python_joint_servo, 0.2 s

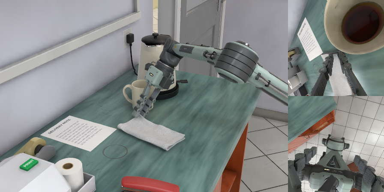R joints 153 15 -98 88 -29 102 -105, 332 27 259, 0 0 -100, 0 -100 0, 116. L joints -6 125 -6 93 93 -82 28, 441 652 34, -5 52 -85, 37 -78 -50, 19. Torso joints 216. Camera -591 962 614, 86 -27 -43, -30 -95 -1
right.servo_j([2.674, 0.268, -1.714, 1.534, -0.512, 1.772, -1.840])
right.gripper.move(0.116)
left.servo_j([-0.113, 2.178, -0.100, 1.625, 1.622, -1.423, 0.487])
left.gripper.move(0.019)
torso.move(0.216)

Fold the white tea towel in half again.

left.servo_j([-0.117, 2.178, -0.097, 1.623, 1.624, -1.423, 0.487])
left.gripper.move(0.034)
